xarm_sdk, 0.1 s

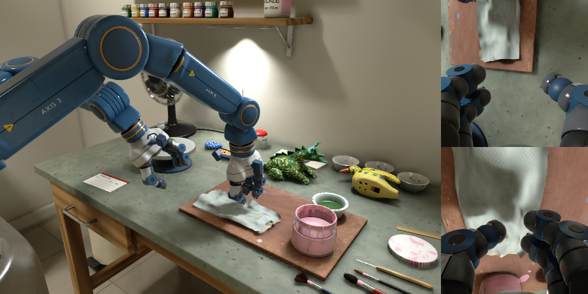R 594 -321 70, 13 -2 -99, 99 0 13, 15, tips 0 -20 116, 15 18 117, -15 18 118. L 487 -162 126, 41 -39 -82, -91 -8 -42, 55, tips 0 39 116, 15 -38 118, -15 -38 118. Camera -23 -741 491, 72 59 -37, 63 -78 -1
right.set_servo_cartesian([594.2, -321.5, 70.4, 172.3, 1.1, 89.9])
right.set_gripper_position(114)
right.move_thumb(0.0, -20.0, 115.8)
right.move_index(15.3, 18.2, 117.0)
right.move_middle(-15.2, 17.9, 117.6)
left.set_servo_cartesian([487.2, -162.3, 126.1, -153.1, -22.7, -96.0])
left.set_gripper_position(405)
left.move_thumb(0.0, 39.4, 116.0)
left.move_index(15.2, -37.7, 117.6)
left.move_middle(-15.3, -37.8, 117.8)

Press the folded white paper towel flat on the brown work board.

right.set_servo_cartesian([592.9, -322.5, 70.9, 171.9, 0.9, 89.9])
right.set_gripper_position(140)
right.move_thumb(0.0, -23.0, 115.8)
right.move_index(15.3, 21.2, 117.0)
right.move_middle(-15.2, 20.9, 117.6)
left.set_gripper_position(407)
left.move_thumb(0.0, 39.0, 116.1)
left.move_index(15.2, -37.8, 117.8)
left.move_middle(-15.3, -37.4, 118.1)
